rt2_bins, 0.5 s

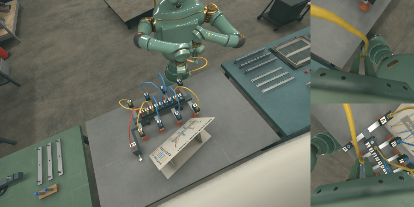R 542 -82 303, -1 -4 -100, 99 -11 0, 15. L 315 77 205, 4 -5 -100, -77 -63 0, 15. Base. Camera 1161 -214 1087, -49 -6 -87, 12 98 -13

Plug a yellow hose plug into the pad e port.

0 128 128 128 128 128 128 255 128 128 128 128 128 128 255 119 127 114
